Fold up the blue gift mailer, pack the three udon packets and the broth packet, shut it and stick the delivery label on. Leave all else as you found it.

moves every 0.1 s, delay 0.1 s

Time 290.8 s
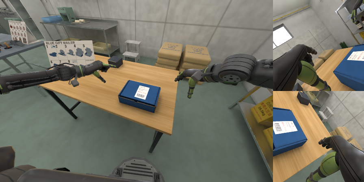C545 R561580337498600508474491596096t515488623i522605624m504606625r487606622l472604603e625525258 L457581370557574536438567460072t515512623i515395624m506456574r490459566l479461560e380538283 E506546

hold
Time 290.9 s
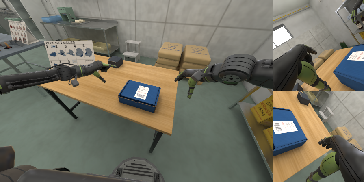C545 R561580337498600509474491596096t515488623i522605624m504606625r487606622l472604603e625525258 L457581370557574536438567460072t515512623i515395624m506456574r490459566l479461560e380538283 E506546

hold
hold
hold
hold
hold
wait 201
done
